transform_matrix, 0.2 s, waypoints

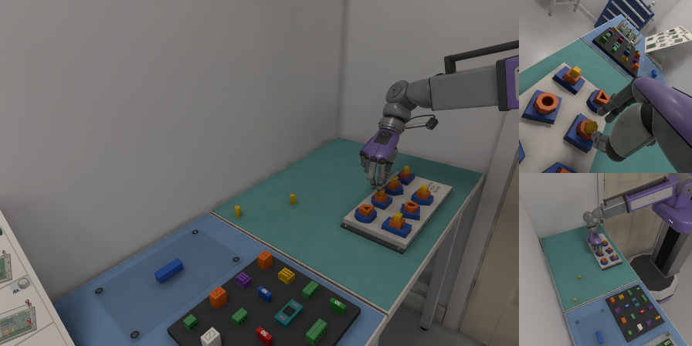R 586 -37 822, -2 3 -100, 0 100 3, 23, tips 15 29 121, 23 68 124, 6 66 122, -8 29 68, -17 31 60. Base. Camera 280 704 1272, 63 -62 -47, -72 -69 -6
matrix: -1.000 0.003 -0.017 0.586 0.003 1.000 0.029 -0.037 0.017 0.029 -0.999 0.822; gripper: 0.023; thumb: 0.015 0.029 0.121; index: 0.023 0.068 0.124; middle: 0.006 0.066 0.122; ring: -0.008 0.029 0.068; little: -0.017 0.031 0.060
base: 0.000 0.000 0.000

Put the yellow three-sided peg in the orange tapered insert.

matrix: -1.000 -0.029 0.004 0.621 -0.029 0.999 0.025 -0.014 -0.005 0.025 -1.000 0.828; gripper: 0.026; thumb: 0.015 0.027 0.121; index: 0.024 0.068 0.122; middle: 0.006 0.068 0.122; ring: -0.009 0.031 0.076; little: -0.017 0.031 0.066
